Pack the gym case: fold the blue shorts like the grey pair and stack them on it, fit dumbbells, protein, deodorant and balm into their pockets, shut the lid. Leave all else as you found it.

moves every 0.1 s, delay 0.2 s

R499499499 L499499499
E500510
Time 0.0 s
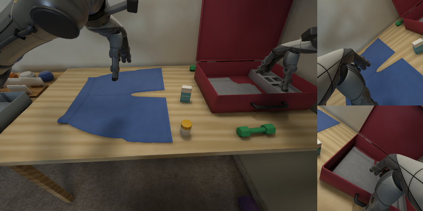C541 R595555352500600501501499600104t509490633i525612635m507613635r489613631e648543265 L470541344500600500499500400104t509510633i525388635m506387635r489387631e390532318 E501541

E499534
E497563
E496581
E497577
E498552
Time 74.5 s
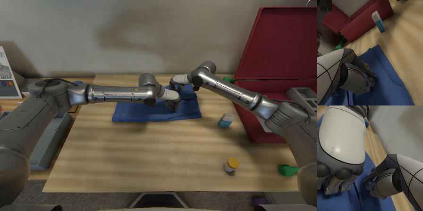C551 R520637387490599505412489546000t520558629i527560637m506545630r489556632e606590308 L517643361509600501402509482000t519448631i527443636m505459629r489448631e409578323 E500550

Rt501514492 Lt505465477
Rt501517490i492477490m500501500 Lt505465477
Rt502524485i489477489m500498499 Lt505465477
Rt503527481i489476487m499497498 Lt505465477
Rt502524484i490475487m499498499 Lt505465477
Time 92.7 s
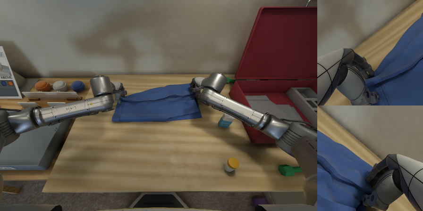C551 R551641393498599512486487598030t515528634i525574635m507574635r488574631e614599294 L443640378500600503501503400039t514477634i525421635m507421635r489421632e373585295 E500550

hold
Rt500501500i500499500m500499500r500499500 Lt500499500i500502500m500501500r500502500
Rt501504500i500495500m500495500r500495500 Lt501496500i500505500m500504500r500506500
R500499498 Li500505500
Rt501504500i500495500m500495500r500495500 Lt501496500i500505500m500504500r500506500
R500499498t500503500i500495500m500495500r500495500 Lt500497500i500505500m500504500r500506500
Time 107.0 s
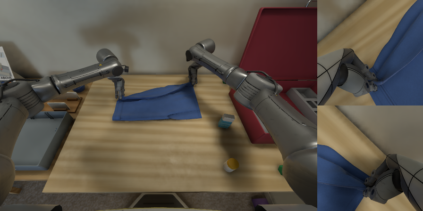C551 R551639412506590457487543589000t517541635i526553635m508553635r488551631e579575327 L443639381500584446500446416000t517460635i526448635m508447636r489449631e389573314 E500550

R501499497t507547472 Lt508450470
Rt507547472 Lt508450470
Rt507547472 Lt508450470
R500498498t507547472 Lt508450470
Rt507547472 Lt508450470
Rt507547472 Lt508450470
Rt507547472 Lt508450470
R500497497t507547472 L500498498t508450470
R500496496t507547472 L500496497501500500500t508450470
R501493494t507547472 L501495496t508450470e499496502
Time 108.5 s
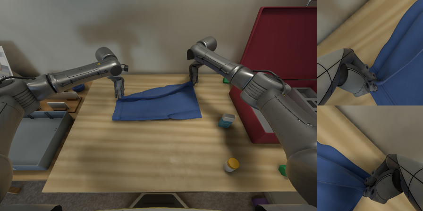C551 R551634410506590458487543589000t517541635i526553635m508553635r488551631e584574325 L443636379500585447500447415000t517460635i526448635m508447636r489449631e387571314 E500550

R501477483t507547472 L499485489502500500500t508450470
R501475482501500500500t507547472 L499485488502500500500t508450470
R501475480t507547472 L499485487502500500500t508450470
R501475479500500501500t507547472 L499486487502500500500t508450470
R501475479500500501500t507547472 L500486487502500500500t508450470
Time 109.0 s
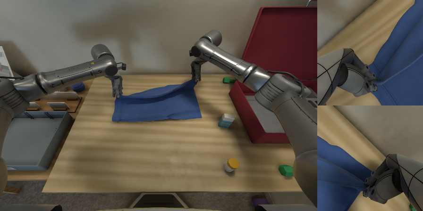C551 R551624402507591460487540591000t517541635i526553635m508553635r488551631e595573322 L443629375500587451500451413000t517460635i526448635m508447636r489449631e382568311 E500550

R502475479501500500500t507547472 L501487487502500500500t508450470
R501475479t507547472 L500487487502500500500t508450470
R500476479500500501500t507547472 L500487487502500500500t508450470
R500477479500500501500t507547472e512490495 L500486487502500500500t508450470
R500477479t507547472 L500487487502500500500t508450470
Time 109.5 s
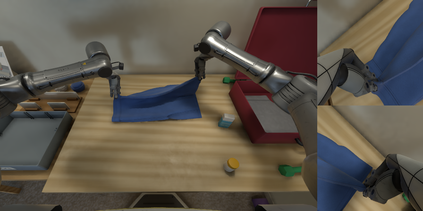C551 R552611392506593463487538592000t517541635i526553635m508553635r488551631e606570317 L443623369500589455500455411000t517460635i526448635m508447636r489449631e376566307 E500550

R500478478500500500500t507547472 L500488486502500500500t508450470
R500480477501500500500t507547472 L501489485502500500500t508450471
R500480476t507547472 L500489485502500500500t508450471
R499479476501500501500t507547472 L500489484502500500500t508450470
R500479475t507547472 L500489484502500500500t508450470
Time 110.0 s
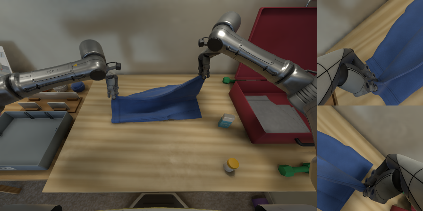C551 R552600380506593465487536592000t517541635i526553635m508553635r488551631e613566313 L443617362500591459501459409000t517460635i526448635m508447636r489449631e372563303 E500550

R500480475t507547472 L500490484502500500500t508450470
R500481475500500500500t507547472 L500490484502500500500t508450471
R499481475501500500500t507547472e512483493 L500490485502500500500t508450471
R499481474501500500500t507547472e514476492 L500490484502500500500t508450470
R500481473t507547472 L500490483502501500500t508450470
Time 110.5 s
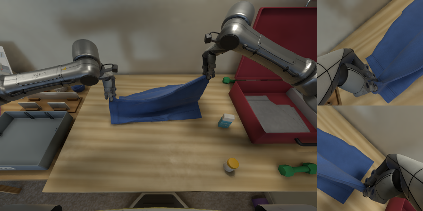C551 R552590368505594467486533593000t517541635i526553635m508553635r488551631e620563309 L443612354500593464501464407000t517460635i526448635m508447636r489449631e367561299 E500550

R500483474500500501500t507547472 L500492485t508450470
R500486477500500501500t507547472 L501493487501500500500t508450470
R500489481t507547472 L501495488501500500500t508450471
R500490485500500500500t507547472e506486495 L500496489501500500500t508450471
R500491488t507547472e506482495 L500496491501500500500t508450470
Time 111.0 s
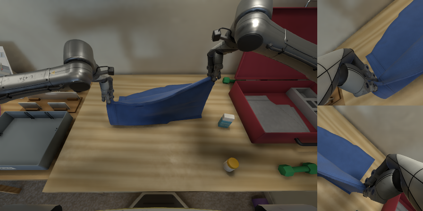C551 R551582355505595469486531594000t517541635i526553635m508553635r488551631e626554304 L443607347500595467500467405000t517460635i526448635m508447636r489449631e364558296 E500550

R500492490t507547472 L500496493t508450470
R500495493500500501500t507547472e503492497 L500497495t508450470
R500497496t507547472 L500498497t508450470
Rt507547472 Lt508450471
R500499498t507547472 Lt508450471
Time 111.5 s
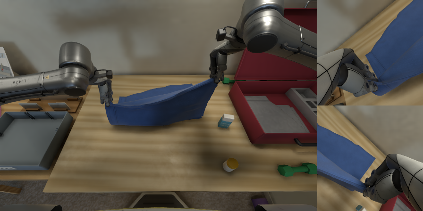C551 R551579349505595470486531594000t517541635i526553635m508553635r488551631e629548302 L443607343500595469500469405000t517460635i526448635m508447636r489449631e362558294 E500550

Rt507547472 Lt508450470
Rt507547472 Lt508450470
Rt507547472 L500499498501500500500t508450470
Rt507547472 Lt508450470
R500499500t507547472 Lt508450471
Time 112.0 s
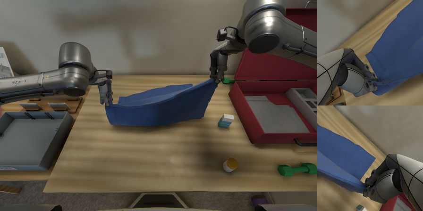C551 R551579349505595470486531594000t517541635i526553635m508553635r488551631e630548301 L443607343500595469500469405000t517460635i526448635m508447636r489449631e362558294 E500550

Rt507547472 Lt508450471
Rt507547472 Lt508450470
Rt507547472 Lt508450470
Rt507547472 Lt508450470
Rt507547472 Lt508450470
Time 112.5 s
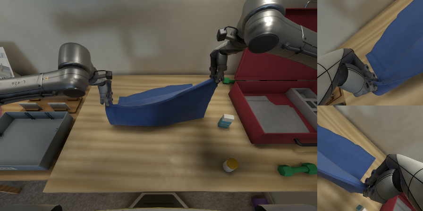C551 R551579349505595470486531594000t517541635i526553635m508553635r488551631e630548301 L443607343500595469500469405000t517460635i526448635m508447636r489449631e362558294 E500550

Rt507547472 Lt508450470
Rt507547472 Lt508450471
Rt507547472 Lt508450471
Rt507547472 Lt508450470
Rt507547472 Lt508450470
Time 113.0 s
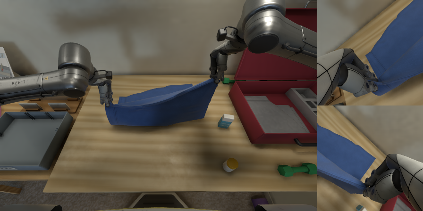C551 R551579349505595470486531594000t517541635i526553635m508553635r488551631e630548301 L443607343500595469500469405000t517460635i526448635m508447636r489449631e362558294 E500550

Rt507547472 Lt508450470
Rt507547472 Lt508450470
Rt507547472 Lt508450470
Rt507547472 Lt508450470
Rt507547472 Lt508450470
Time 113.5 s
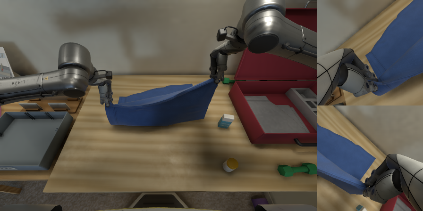C551 R551579349505595470486531594000t517541635i526553635m508553635r488551631e630548301 L443607343500595469500469405000t517460635i526448635m508447636r489449631e362558294 E500550

Rt507547472 Lt508450470
Rt507547472 Lt508450471
Rt507547472 Lt508450471
Rt507547472 Lt508450470
Rt507547472 Lt508450470
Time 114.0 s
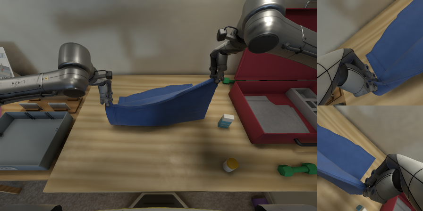C551 R551579349505595470486531594000t517541635i526553635m508553635r488551631e630548301 L443607343500595469500469405000t517460635i526448635m508447636r489449631e362558294 E500550

Rt507547472 Lt508450470
R500500499t507547472 Lt508450470
Rt507547472 L500500500t508450470
R500501499t507547472 Lt508450471
R500503500t507547472 L499501500t508450470
R500505500t507547472 L499502499t508450470
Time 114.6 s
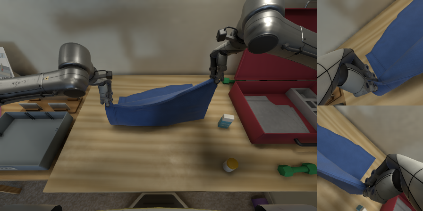C551 R551579349505595470486531594000t517541635i526553635m508553635r488551631e630548301 L443607343500595469500469405000t517460635i526448635m508447636r489449631e362558294 E500550

R500506500t507547472 L500502499t508450470
R500507501t507547472 L500503500t508450471
R500508502501499500500t507547472 L500503501t508450471
R501510503t507547472 L500504501t508450470
R501511503t507547472 L500505501500499500500t508450470
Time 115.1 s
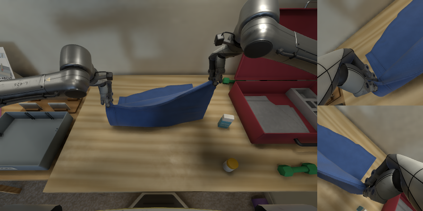C551 R551583350504595470486531594000t517541635i526553635m508553635r488551631e629550301 L443608344500595469500469405000t517460635i526448635m508447636r489449631e362559294 E500550

R501512503t507547472 L500506501t508450470
R501512505t507547472 L500506502499500500500t508450470
R501512507500500500500t507547472 L500507504t508450471
R501513509499500500500t507547472 L500508506t508450470
R501514512t507547472 L499508507499500500500t508450470
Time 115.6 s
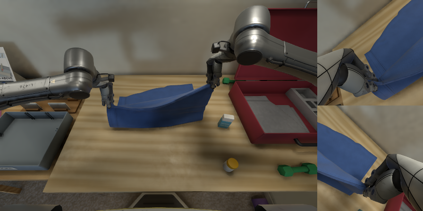C551 R552589353505595470486530594000t517541635i526553635m508553635r488551631e629554301 L443612345500595468501468405000t517460635i526448635m508447636r489449631e363561294 E500550

R500514513499500500500t507547472 L499508508t508450470
R500513514t507547472 L500507509t508450470
R500512515t507547472 L500507510500500500500t508450470
R501512515500500500500t507547472 L499507510499500500500t508450470
R500513515499500500500t507547472 L499508509t508450470
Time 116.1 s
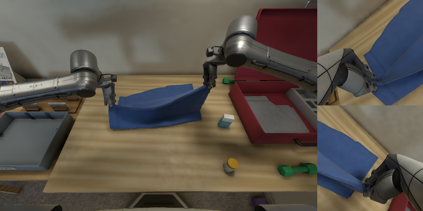C551 R552597360505595468486533593000t517541635i526553635m508553635r488551631e627559303 L443616350500594467501467406000t517460635i526448635m508447636r489449631e365564296 E500550

R500514515t507547472 L500508509499500500500t508450470
R500513515500500500500t507547472 L500507509t508450470
R500514514500500499500t507547472 L500507509499500500500t508450470
R500514514499500499500t507547472 L500507508t508450470
R499514514499500500500t507547472 L500507509499500500500t508450470
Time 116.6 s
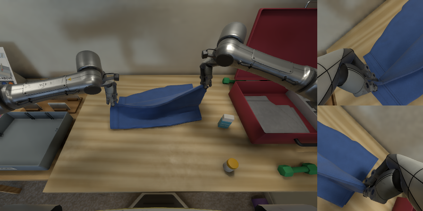C551 R552605369505594466486534593000t517541635i526553635m508553636r488551631e623563306 L442621355501593464501464407000t517460635i526448635m508447636r489449631e367566298 E500550

R500514515t507547472 L499508509t508450470
R500515514500500500500t507547472 L500508509499500500500t508450470
R500514514t507547472 L501507509499500500500t508450470
R500514515500500500500t507547472 L500506509499500500500t508450470
R501514515499500500500t507547472 L499506509499500500500t508450470
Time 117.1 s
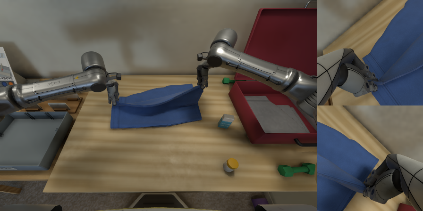C551 R552613377506593464486537592000t517541635i526553635m508553636r488551631e618567310 L442626360501592462501462408000t517460635i526448635m508447636r489449631e370569300 E500550

R500514515t507547472 L500506509499500500500t508450470
R500514516t507547472 L500506509499500500500t508450470
R500514516500500499500t507547472 L500507509499500500500t508450470
R500513516t507547472 L501507508499500500500t508450470
R499513516500500500500t507547472 L501507508499500500500t508450470
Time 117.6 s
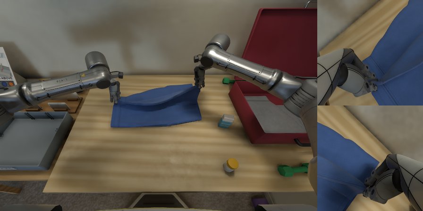C551 R552621386506592462486538591000t517541635i526553635m508553636r488551631e611570313 L442629366501591459501459409000t517460635i526448635m508447636r489449631e373570303 E500550

R500513515t507547472 L500507509499500500500t508450470
R500512515500500500500t507547472 L500507510499500500500t508450470
R499512515t507547472 L501507510499500501500t508450470
R500512515500500500500t507547472 L500506510499500501500t508450470
R501512515t507547472 L500506509499500500500t508450470
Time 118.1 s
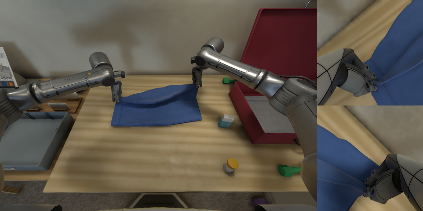C551 R552629395506592461486540591000t517541635i526553635m508553636r488551631e604572317 L442634371501590457501457410000t517460635i526448635m508447636r489449631e377572306 E500550

R501511515t507547472 L500505508t508450470
R500511514500500499500t507547472 L501505508499500500500t508450470
R499510513t507547472 L501505508t508450470
R499508512500500500500t507547472 L501504507t508450470
R500507510t507547472 L500503505500500500500t507450470
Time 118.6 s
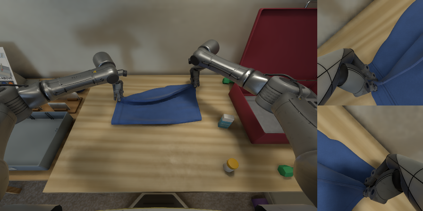C551 R552636403507591459486541590000t517541635i526553635m508553636r488551631e595574322 L443637376500589454501454411000t517460635i526448635m508447636r489449631e382574309 E500550

R500506508t507547472 L501502504t507450470
R500505506t507547472 L501502503t507450470
R500504505t507547472 L500502503499500500500t507450470
R500503504t507547472 L500502503t507450470
R500502503t507547472 L501501502t507450470
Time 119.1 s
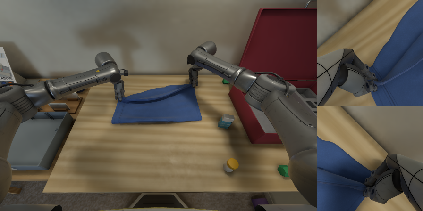C551 R551640409506591459486542590000t517541635i526553635m508553636r488551631e587574324 L443640379500589454501454411000t517460635i526448635m508447636r489449631e385575311 E500550

R499501502t507547472 L501500501t507450470
R500500500t507547472 Lt507450470
Rt507547472 Lt507450470
Rt507547472 Lt507450470
Rt507547472 Lt507450470
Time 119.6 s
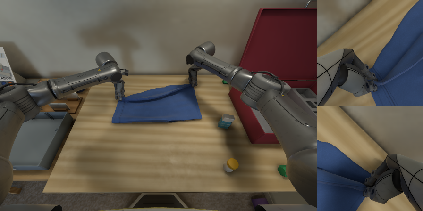C551 R551641411507591459486541590000t517541635i526553635m508553636r488551631e584575325 L443640380500588453501453412000t517460635i526448635m508447636r489449631e386575312 E500550

Rt507547472 Lt507450470
R500499499t507547472 Lt507450470
Rt507547472 Lt507450470
Rt507547472 Lt507450470
Rt507547472 Lt507450470
Rt507547472 Lt507450470
Rt507547472 Lt507451471
Rt507547472 L500499501t505461480i494517491m498508494r500495501
Rt507547472 L500499502t501488494i499495500m499493499r500487501
Rt507547472 L501499504t498510499i500482501m499487499r500483501
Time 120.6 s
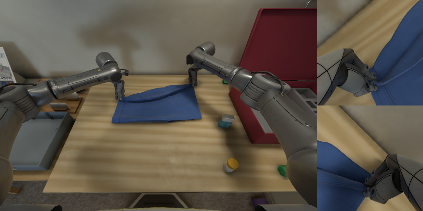C551 R551641411507591459486541590000t517541635i526553635m508553636r488551631e584575325 L443640380500588453501453412000t517460635i526448635m508447636r489449631e386575312 E500550

Rt507547472 L501499505t498515499i500480501m499481500r500481501
Rt507547472 L500499506t497519500i498481498m499482500r500488499
Rt507547472 L499499506t498509500i499492499m500491500
Rt507547472 L500499507t500502500i499499499m500498500
Rt507547472 L500499507
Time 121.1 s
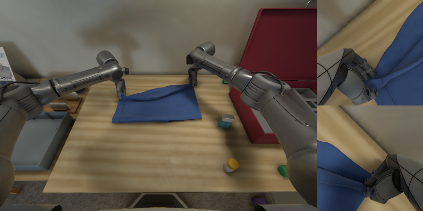C551 R551641411507591459486541590000t517541635i526553635m508553636r488551631e584575325 L443640384500588453501453412031t515473634i525425635m506426635r489427632e388575313 E500550

R500499498499500500500t507547472 L500499505
Rt507547472 L500499503e506497505
Rt507547472
Rt507547472
Rt507547472
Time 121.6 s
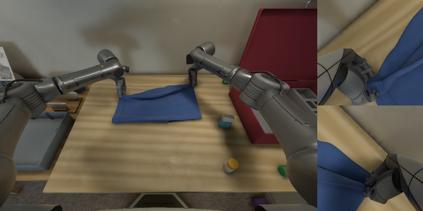C551 R551641411507591458486542590000t517541635i526553635m508553636r488551631e583574326 L443641387500588453501453412031t515473634i525426635m506426635r489426631e390574315 E500550

Rt507547472
Rt507547472
Rt507547472
Rt507547472
Rt507547472 Lt499504500i500495500m500496500r500495500
Rt507547472 L500498499t499507500i500492500m500492500r500492500
Rt507547472 L500496499502500500500t498510500i500489500m500489500r500489500
Rt507547472 L500494498503500500500t498511500i500489500m500489500r500489500
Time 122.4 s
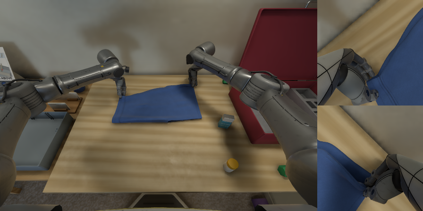C551 R551641411507591459486542590000t517541635i526553635m508553636r488551631e583574326 L443641387500588453501453412032t515473634i525425635m506425635r489425631e390574315 E500550

Rt507547472 L500493497504500500500t498512500i500489500m500489500r500489500
Rt507547472 L501492497505500500500t498512500i500489500m500489500r500489500
Rt507547472 L501490498506500500500t498512500i500489500m500489500r500489500
Rt507547472 L501489497507500500500t498511500i500489500m500489500r500488500
Rt507547472 L501488496508500500500t499508500i500492500m500492500
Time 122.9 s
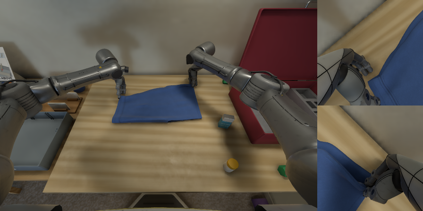C551 R551641411507591459486542590000t517541635i526553635m508553636r488551631e583574326 L443638387500591458501458409065t512490634i525408635m506408635r489408631e388574313 E500550

Rt507547472 L501488495509500500500m500495500
Rt507547472 L502488495509500500500
Rt507547472 L503488496510500500500
Rt507547472 L505489496510500500500
Rt507547472 L508491495510500499500
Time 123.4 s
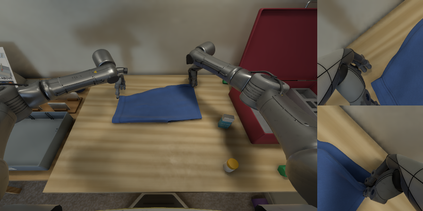C551 R551641411507591459486542590000t517541635i526553635m508553636r488551631e583574326 L443633386500596473501473404088t510501634i525397635m506397635r488396631e382573309 E500550

Rt507547472 L513491495510500499500
Rt507547472 L519490495510500500500
Rt507547472 L525491495510500500500
Rt507547472 L528492495510500500500e511509506
Rt507547472 L529494495510500500500
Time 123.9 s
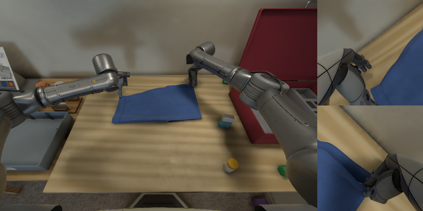C551 R551641411507591459486542590000t517541635i526553635m508553636r488551631e583574326 L449628385500600492501492400088t510501634i525397635m506396635r488396631e379576306 E500550

Rt507547472 L529495495511500501500
Rt507547472 L528496494510501500500
Rt507547472 L526498495508501500500
Rt507547472 L525500497507500500500
Rt507547472 L525501498506500500500e519510507
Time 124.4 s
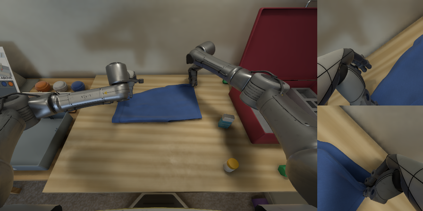C551 R551641411507591459486542590000t517541635i526553635m508553636r488551631e583574326 L464624383500599511501511401088t510501634i525397635m506396635r488396631e386582308 E500550

Rt507547472 L523502499506500500500
Rt507547472 L523502500505500500500
Rt507547472 L522504501505500500500
Rt507547472 L521504502505500500500
Rt507547472 L518504502504500500500e516505505
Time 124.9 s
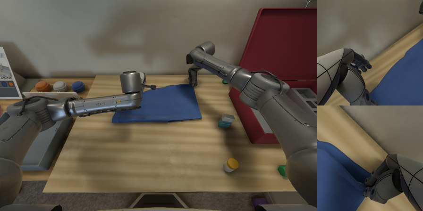C551 R551641411507591459486542590000t517541635i526553635m508553636r488551631e583574326 L476625384500598522501522402088t510501634i525397635m506396635r488396631e395588311 E500550

Rt507547472 L515504502504500500500
Rt507547472 L512503502
Rt507547472 L509502501502500500500
Rt507547472 L507501500502500500500
Rt507547472 L504501500502500500500
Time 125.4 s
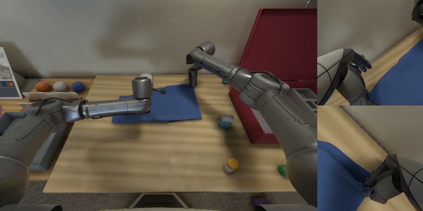C551 R551641411507591459486542590000t517541635i526553635m508553636r488551631e583574326 L485628386499596529501529404088t510501634i525397635m506396635r488396631e403592313 E500550

Rt507547472 L502500500
Rt507547472 L501500499
Rt507547472
Rt507547472
Rt507547472
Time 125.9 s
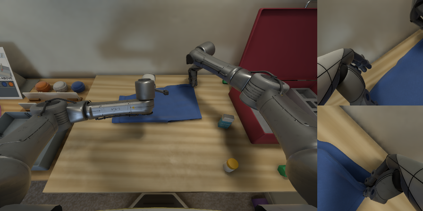C551 R551641411507591459486542590000t517541635i526553635m508553636r488551631e583574326 L488628386499595531501531405088t510501634i525397635m506396635r488396631e405593314 E500550

Rt507547472
Rt507547472
R500499499t506543477i493477488m497488493r500502500
R500499500t502522490i497493496m499501497r500510501
R500498502t499497498i500514501m498514499r500518500
R499498504t498487500i500519500m498519501r500522501
R499498505t497483500i499520499m498519500r500513499
R500499506t497485501m499511501r500507500
